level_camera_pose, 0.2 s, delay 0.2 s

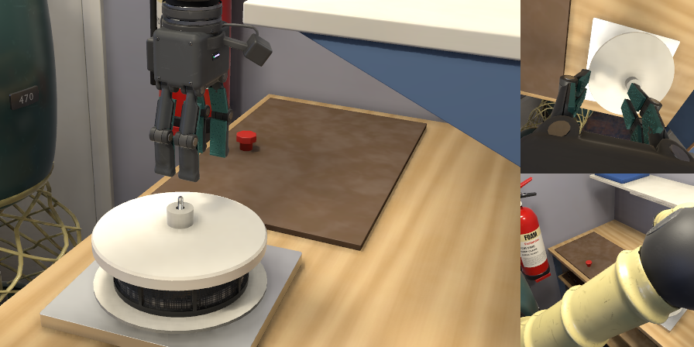R -65 326 754, 0 100 0, -38 0 -92, 64. Camera 1242, 2 42 91, 100 -4 0
R484582438500600500462500408064

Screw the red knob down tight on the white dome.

R488585463500600500504500400064
